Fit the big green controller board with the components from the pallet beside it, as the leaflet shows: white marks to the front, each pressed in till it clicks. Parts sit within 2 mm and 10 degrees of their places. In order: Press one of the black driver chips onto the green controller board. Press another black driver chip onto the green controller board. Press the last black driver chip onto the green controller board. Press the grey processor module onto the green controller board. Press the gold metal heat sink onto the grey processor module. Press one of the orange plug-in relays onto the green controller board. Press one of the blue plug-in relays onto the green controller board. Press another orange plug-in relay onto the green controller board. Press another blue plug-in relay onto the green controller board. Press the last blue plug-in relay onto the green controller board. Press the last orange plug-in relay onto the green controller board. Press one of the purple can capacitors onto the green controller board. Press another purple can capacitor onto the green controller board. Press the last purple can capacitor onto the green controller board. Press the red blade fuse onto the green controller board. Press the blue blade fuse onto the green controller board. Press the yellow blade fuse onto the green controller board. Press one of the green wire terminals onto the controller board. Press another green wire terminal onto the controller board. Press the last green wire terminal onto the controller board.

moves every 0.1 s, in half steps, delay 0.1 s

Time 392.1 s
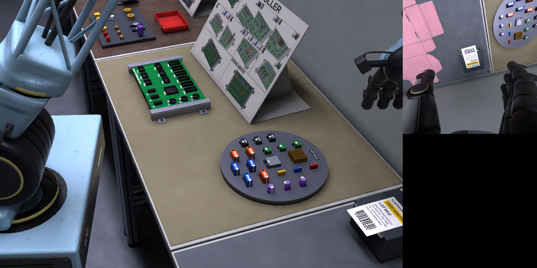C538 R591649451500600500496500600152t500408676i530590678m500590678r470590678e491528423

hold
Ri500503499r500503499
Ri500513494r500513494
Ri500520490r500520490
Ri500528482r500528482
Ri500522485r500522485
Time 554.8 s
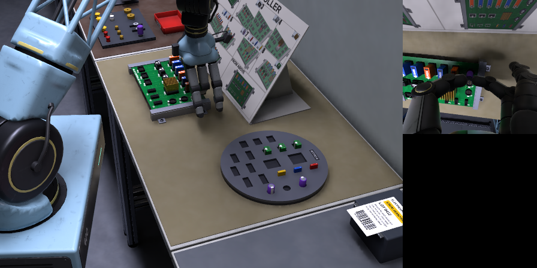C538 R499711577498600506538506408008t500483658i530594676m500514660r470608670e480555499

hold
hold
hold
R500504500
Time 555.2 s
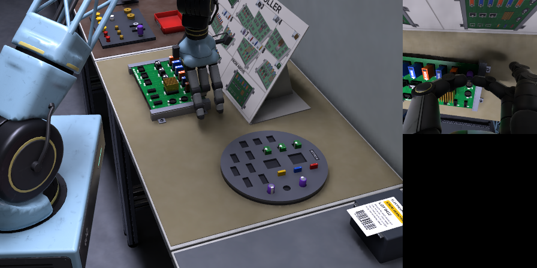C538 R499712577498600506538506408008t500483658i530594676m500514660r470608670e480555500

R500508500
R500510500
R498510499
hold
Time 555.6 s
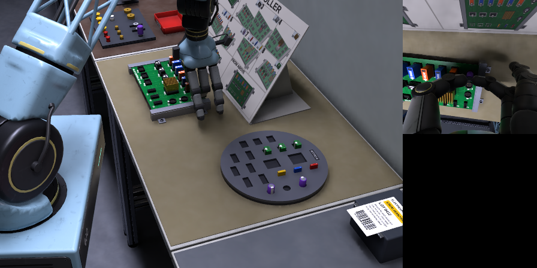C538 R499713577498600506538506408008t500483658i530594676m500514660r470608670e480556500

Rt500507496m500490496
Rm500489495
hold
R500508500t500506497m500491497
R500506500t500502499m500497499
R500502500t500499500m500500501
Rm500501500
R500500500t500498500
R500494500m500501500
R500488500m500501500
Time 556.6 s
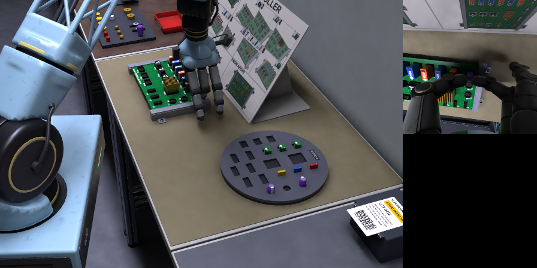C538 R499713577498600506538506408010t500482658i530594676m500515659r470608670e480556500

R500480497i500510495r500505496
R502476494i500517491m500501500r500511492
R518478476i500517491r500512491
R534484453500504500500i500516490r500510492
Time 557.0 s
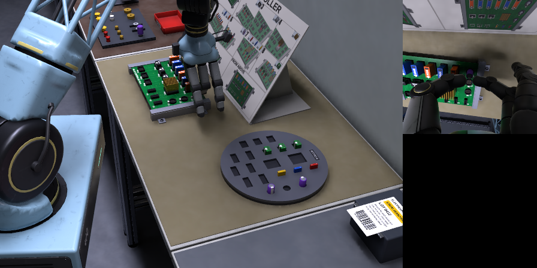C538 R499710577498600506538506408011t500481658i530602673m500516659r470612668e479554498

R550492435499514502500i500514490r500506495
R558496423497522500500i500512491r500505496
R560500417497530500500r500505496e520480462
R561500416497534500500i500504497e520482462
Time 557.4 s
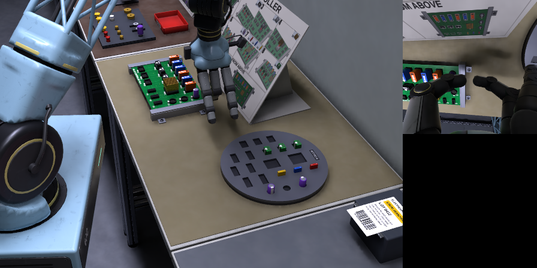C538 R509708564499600506529506405012t500481658i530621661m500516660r470621660e482549491

R563500414496538499500e514484468
R563500414494542500500e510486472
R564500415494544500500i500501499e511490475
R565500414494546500500
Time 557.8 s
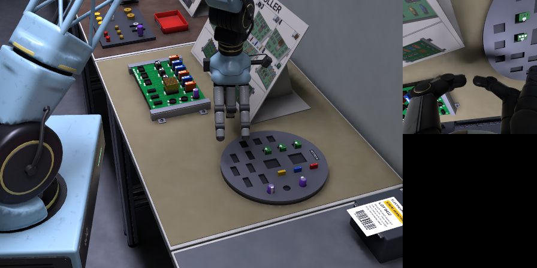C538 R522708545500600504501504400012t500481658i530624658m500516660r470624657e486545483

R564500412494546500500
R564500415496544502500e505494488
R564500415496542502500e508498491
R563500417494542500500e509502492
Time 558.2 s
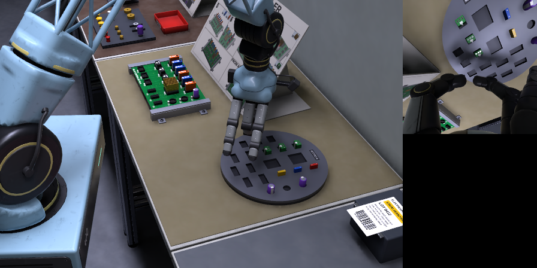C538 R536708526499600501467500406012t500481658i530625657m500516660r470624657e489544479

R561502416496538502500e512504495
R561506416496532502500e522508487
R561508418497526500500e531510479
R558510423497520500500e535512474
